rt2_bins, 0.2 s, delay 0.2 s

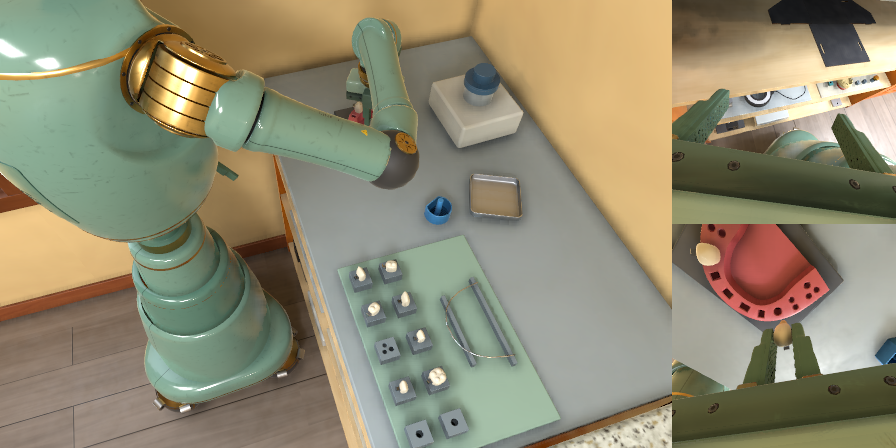R 443 -255 983, 1 -3 -100, 40 -92 4, 18. L 267 32 804, 32 -69 -65, -86 -51 11, 110. Base. Camera -229 -713 1787, 42 36 -83, 64 -77 -1

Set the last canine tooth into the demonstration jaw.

0 128 128 126 128 128 128 255 128 128 128 128 128 128 0 128 128 128
